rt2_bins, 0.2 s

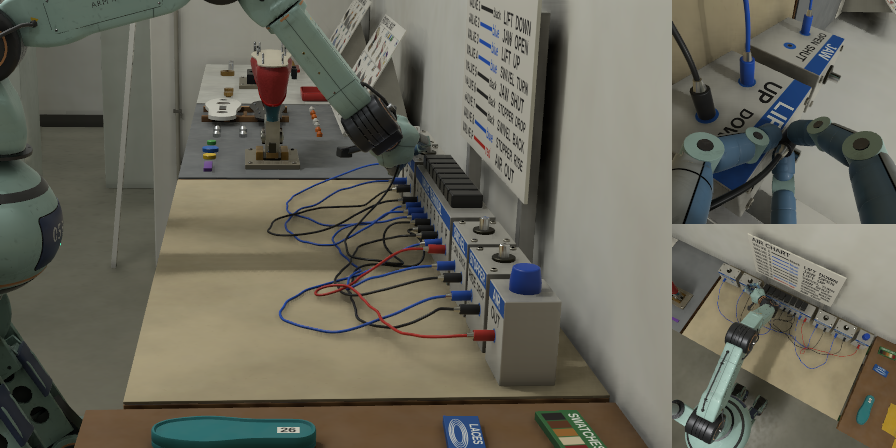R 670 268 899, 37 85 -38, 31 27 91, 8, tips 0 -11 145, 12 5 145, -11 6 145. Base. Camera 401 -1763 1344, 7 96 -28, 100 -6 2

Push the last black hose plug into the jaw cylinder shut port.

0 124 129 131 130 129 124 255 128 128 128 128 128 128 128 128 128 128 128 128
